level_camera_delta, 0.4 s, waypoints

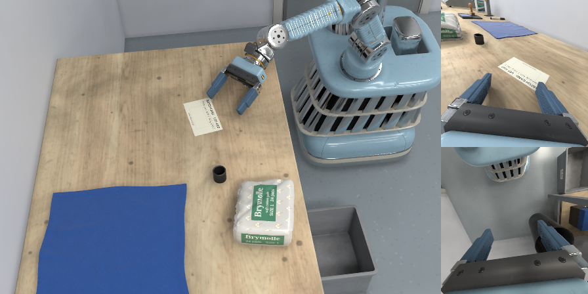R 67 1072 1731, 0 100 0, 8 0 -100, 94. L -37 1052 1072, -60 36 -71, -76 3 65, 94. Camera 1971, -4 76 65, 100 5 0

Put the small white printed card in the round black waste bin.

R500500500500500500500 L510503504500500498500
